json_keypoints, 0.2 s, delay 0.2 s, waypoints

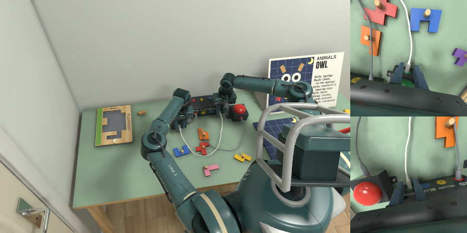R 576 -179 792, 1 0 -100, 26 97 0, 26. L 572 60 792, 0 0 -100, 25 97 0, 26. Base. Camera -95 404 1735, 59 -28 -76, -41 -91 2
{"right": {"points": [575.5, -179.1, 911.7, 570.5, -201.5, 791.7, 582.2, -157.2, 791.7]}, "left": {"points": [571.5, 59.6, 912.1, 577.4, 82.0, 792.2, 566.1, 37.5, 792.1]}, "base": [0.0, 0.0, 0.000]}

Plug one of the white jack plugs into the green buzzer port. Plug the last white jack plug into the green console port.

{"right": {"points": [551.1, -173.4, 991.7, 543.9, -202.6, 871.8, 559.2, -144.7, 871.7]}, "left": {"points": [547.4, 65.3, 992.1, 554.3, 94.5, 872.1, 539.5, 36.5, 872.1]}, "base": [-0.1, 0.1, 0.000]}
